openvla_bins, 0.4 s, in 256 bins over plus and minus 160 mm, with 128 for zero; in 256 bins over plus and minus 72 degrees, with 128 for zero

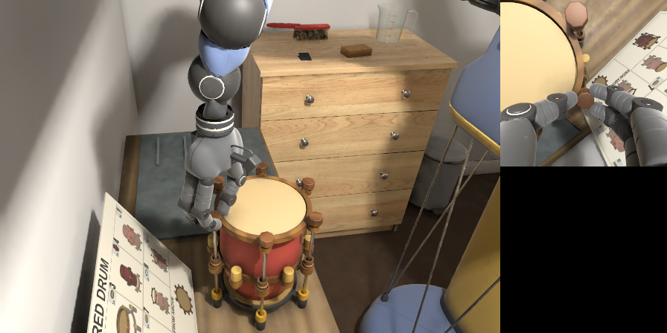R -62 84 757, -4 81 58, -62 43 -65, 16, tips 0 -20 175, 15 17 176, -15 20 177. Base. Camera 782, 3 -81 -58

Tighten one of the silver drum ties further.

128 128 128 128 128 128 30 128 118 131 128 131 129 128 135 130 128 128 128
